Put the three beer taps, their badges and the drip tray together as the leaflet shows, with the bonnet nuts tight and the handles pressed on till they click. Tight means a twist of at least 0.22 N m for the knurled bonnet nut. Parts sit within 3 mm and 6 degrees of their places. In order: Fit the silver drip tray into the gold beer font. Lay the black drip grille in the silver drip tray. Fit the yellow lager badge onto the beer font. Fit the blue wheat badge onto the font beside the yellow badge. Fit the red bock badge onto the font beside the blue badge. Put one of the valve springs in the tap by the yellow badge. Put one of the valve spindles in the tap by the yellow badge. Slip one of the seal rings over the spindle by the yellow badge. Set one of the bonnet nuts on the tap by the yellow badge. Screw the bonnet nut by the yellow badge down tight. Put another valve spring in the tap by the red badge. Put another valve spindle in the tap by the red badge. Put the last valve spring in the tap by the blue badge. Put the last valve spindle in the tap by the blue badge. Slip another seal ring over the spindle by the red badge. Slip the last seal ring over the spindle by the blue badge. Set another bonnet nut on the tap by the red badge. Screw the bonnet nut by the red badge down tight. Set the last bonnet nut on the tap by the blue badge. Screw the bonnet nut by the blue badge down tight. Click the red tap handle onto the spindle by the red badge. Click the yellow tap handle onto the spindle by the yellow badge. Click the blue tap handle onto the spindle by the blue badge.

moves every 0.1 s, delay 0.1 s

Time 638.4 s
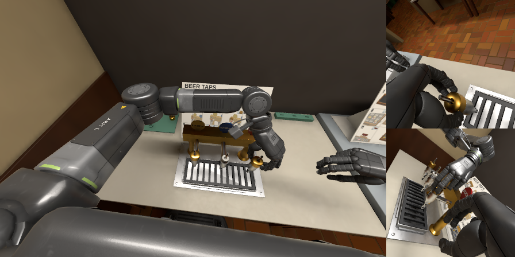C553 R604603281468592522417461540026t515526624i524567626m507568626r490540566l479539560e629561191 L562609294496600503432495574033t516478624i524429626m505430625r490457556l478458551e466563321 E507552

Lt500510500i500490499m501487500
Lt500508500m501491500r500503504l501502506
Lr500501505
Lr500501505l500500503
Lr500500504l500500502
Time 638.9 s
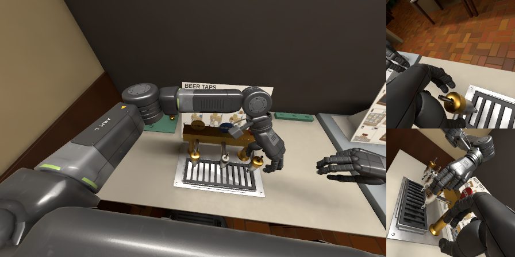C553 R604603281468592522417461540026t515526624i524567626m507568626r490540566l479539560e629561191 L562609293496600503433495574054t515488624i524419625m506419625r490460561l479461557e466563321 E507552

L499497501l500500502
L499493500e501490501
L500487500500499500500r500500501e501481502
L500480500500498500500
L499476501500497500500e500480502
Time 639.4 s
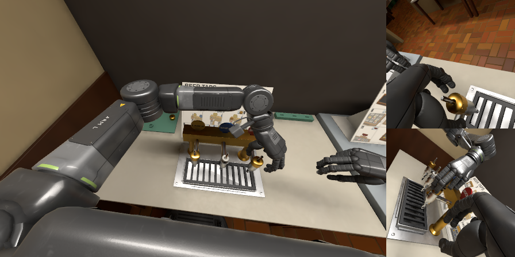C553 R604603281468592522417461540026t515526624i524567626m507568626r490540566l479539560e629561191 L562607293496600503432495573055t515488624i524418625m506419625r490460565l479461559e466560321 E507552

L498476502500495500500
L497477502500494500500e496481502
L497479501500495500500e496477501
L497483500500496500500e497477500
L497487500500497500500
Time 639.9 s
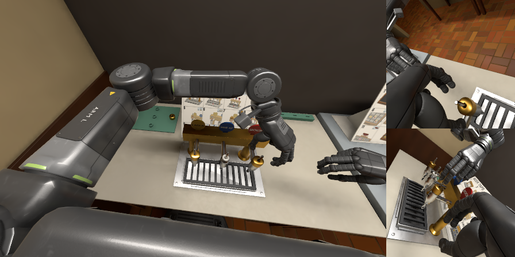C553 R604602281468592522417461540026t515526624i524567626m507568626r490540566l479539560e629561191 L561595294496600503427495568055t515488624i524418625m506419625r490460566l479461559e465549322 E507552

L498492500
hold
hold
hold
L492495501500497500500
L484491502500494499500
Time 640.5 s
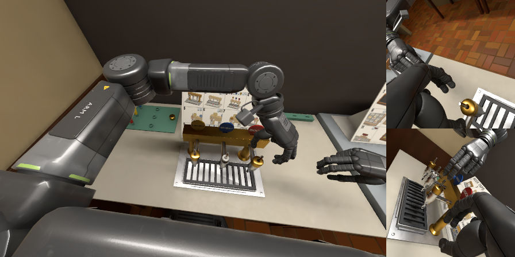C553 R604603281468592522417461540026t515526624i524567626m507568626r490540566l479539560e629561191 L561592294495600503425495566055t515488624i524418625m506419625r490460566l479461559e464546322 E507552

L475488503500491499500
L469488505500489500500e466487503
L464488507500488500500
L461489508499486500500
L459491509499486500500e454487497
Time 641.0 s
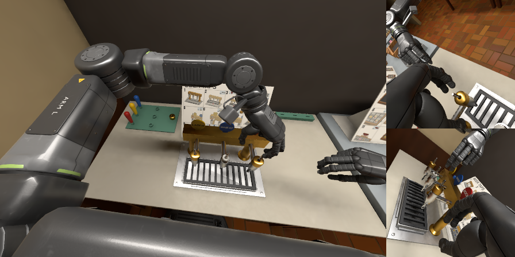C553 R604602281468592522417461540026t515526624i524567626m507568626r490540566l479539560e629561191 L551587296496600503417495556055t515488624i524418625m506419625r490460566l479461559e449540324 E507552

L459495510500487500500
L458496511500488501500
L458498512500488501500
L458497513500488500500
L458498514500488500500e455497484
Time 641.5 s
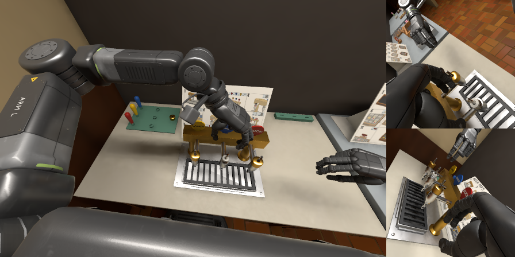C553 R604603281468592522417461540026t515526624i524567626m507568626r490540566l479539560e629561191 L530585303495600501406495534055t515488624i524418625m506419625r490460566l479461559e426538321 E507552

L458499515500487500500
L460500515499487501500
L459501517499486501500
L459501520500486500500
L460502523500486500500
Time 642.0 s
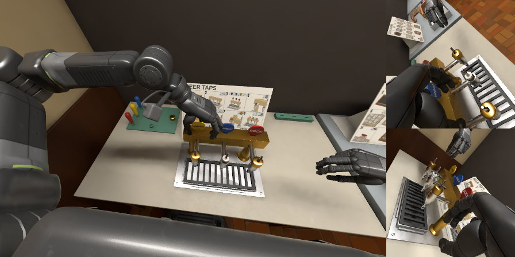C553 R604603281468592522417461540026t515526624i524567626m507568626r490540566l479539560e630561192 L510585311495600500401495512055t515488624i524418625m506419625r490460566l479461559e404539312 E507552

L462502524500486500500e469503475
L465502525500486501500
L468501526500486501500
L469502527500488500500
L470506529500489500500
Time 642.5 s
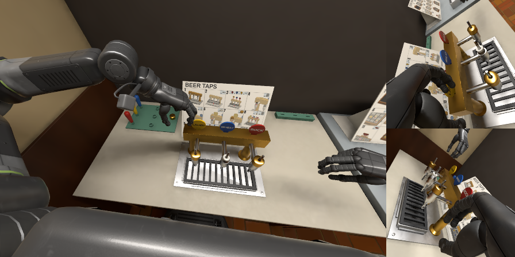C553 R605602281468592522417461540026t515526624i524567626m507568626r490540566l479539560e630561191 L494585322495600499401495490055t515488624i524418625m506419625r490460566l479461559e389539300 E507552

L472511531500490500500
L474515533500491501500
L476518536500491501500e495505495
L478519537500491500500
L481520538501490500500
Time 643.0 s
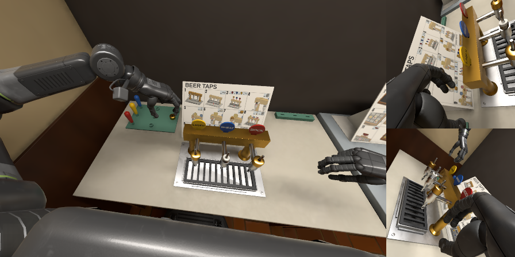C553 R605602281468592522417461540026t515526624i524567626m507568626r490540566l479539560e630561191 L479590339495600497404495471055t515488624i524418625m506419625r490460566l479461559e384544295 E507552

L483521537501491500500
L487520535500492500500
L490520535500494500500
L492521536501495500500
L494522537501496500500e513507514
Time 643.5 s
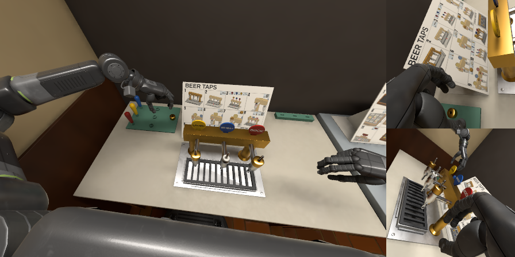C553 R605602281468592522417461540026t515526624i524567626m507568626r490540566l479539560e630561191 L471601357496600497409495458055t515488624i524418625m506419625r490460566l479461559e385548297 E507552

L495524538500496500500
L497525538500497500500
L499528535500497500500
L500528533501497500500
L502530529501496500500
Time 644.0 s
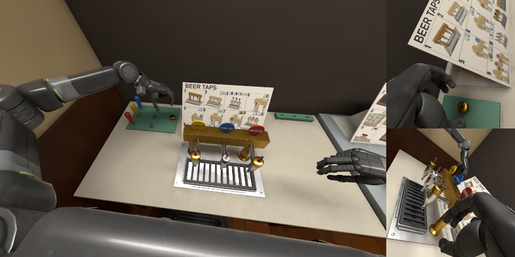C553 R605603281468592522417461540026t515526624i524567626m507568626r490540566l479539560e630561191 L469614375496600496412495453055t515488624i524418625m506419625r490460566l479461559e394554305 E507552

L503531525501497500500e520513514
L505534521
L506537519
L506540514
L504541508
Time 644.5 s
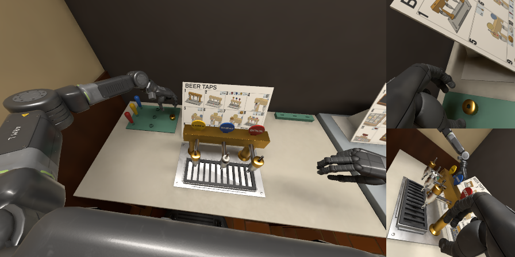C553 R605603281468592522417461540026t515526624i524567626m507568626r490540566l479539560e630561191 L471628387496600496414495449055t515488624i524418625m506419625r490460566l479461559e404562312 E507552

L502539503
L500533500
L499525499
L498518499e505507500
L499509500
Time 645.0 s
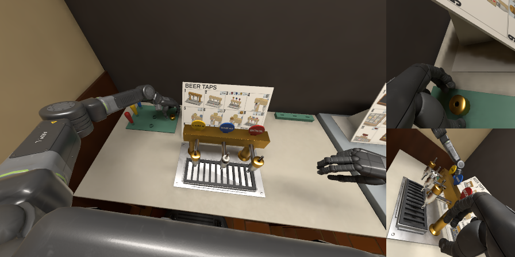C553 R605603281468592522417461540026t515526624i524567626m507568626r490540566l479539560e630561191 L472648390496600496414495449055t515488624i524418625m506419625r490460566l479461559e411573313 E507552

hold
hold
hold
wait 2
Lt500495500i499505500m500505500
hold
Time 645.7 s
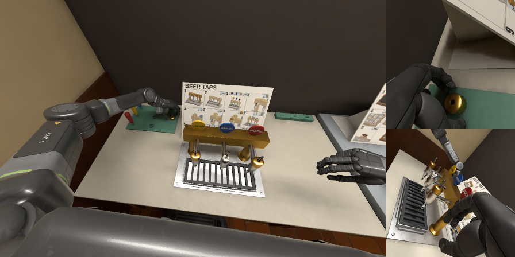C553 R605603281468592522417461540026t515526624i524567626m507568626r490540566l479539560e630561191 L472650390496600497414495449055t515488624i524419625m506419625r490460566l479461559e412573313 E507552

Lt500495500i500505500m500505500
Lt500496500i500505500m500505500
Lt500496500i500505500m500505500
Lt500496500i500505500m500505500
Lt500496500i500505500m500505500
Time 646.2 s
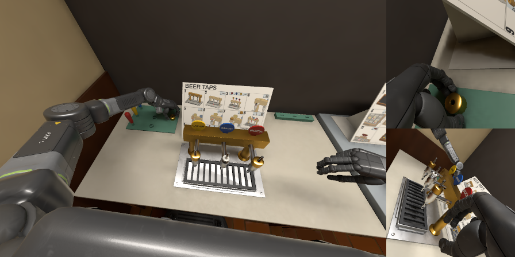C553 R605603281468592522417461540026t515526624i524567626m507568626r490540566l479539560e630561191 L472650390496600497414495449038t515481624i524427625m506428625r490460566l479461559e412573313 E507552

Lt500496500i500505500m500505500
Lt500496500i500505500m500505500
Lt500499500i500501500m500501500
Lt500495499i500501500m500502499r500500499
Lt500490498i499503499m500504498r500500497l500500497
Lt500488498i499505499m500505498l501500497
Lr500500497
Lt501488498i500506499m500507498r500500497l501499498
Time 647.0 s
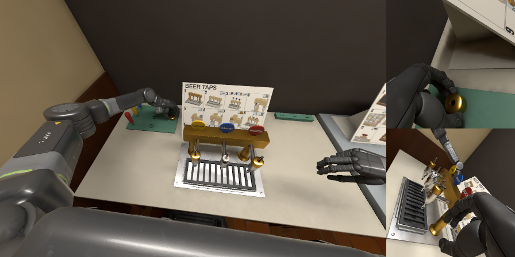C553 R605603281468592522417461540026t515526624i524567626m507568626r490540566l479539560e630561191 L472650390496600497414495449030t515477624i523432625m506432625r490460563l479461557e412573313 E507552

Lr500500497l500500498
Lr500500497l500500498
Lr500500497l500500498
hold
L499499500r500499498l500499498
L499493500
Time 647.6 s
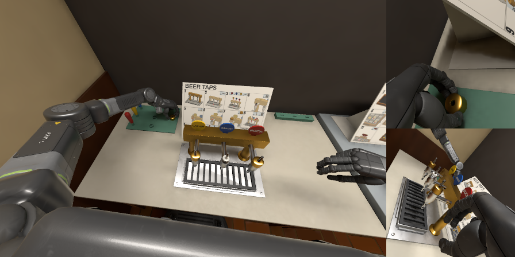C553 R605603281468592522417461540026t515526624i524567626m507568626r490540566l479539560e630561191 L472650390496600497414495449030t515477624i524432626m506432625r490460559l479460553e412573313 E507552

L499484501
L498475501r499499499l500499499
L498468499
L495462496
L494458493r500499499
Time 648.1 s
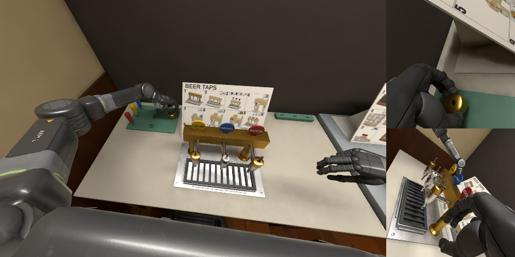C553 R605603281468592522417461540026t515526624i524567626m507568626r490540566l479539560e630561191 L472642390496600497414495449030t515477625i524432626m506432625r490459557l478458551e409569313 E507552

L492458489e480474493
L492459485
L493462482
L495465481
L497468478
